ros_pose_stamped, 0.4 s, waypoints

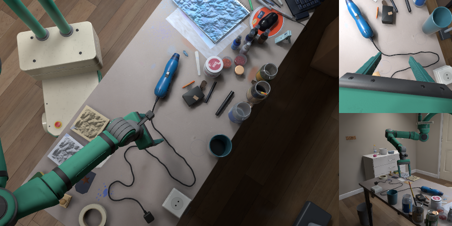R 296 476 149, -10 36 -93, 95 31 2, 95. Camera 477 494 1353, -19 4 -98, 18 98 1
pose: {position: {x: 0.2957, y: 0.4757, z: 0.1489}, orientation: {x: -0.574, y: -0.797, z: -0.118, w: 0.149}}
gripper: {position: 0.0948}

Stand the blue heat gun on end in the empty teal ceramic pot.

pose: {position: {x: 0.1927, y: 0.5064, z: 0.1367}, orientation: {x: -0.390, y: -0.888, z: -0.122, w: 0.209}}
gripper: {position: 0.0988}
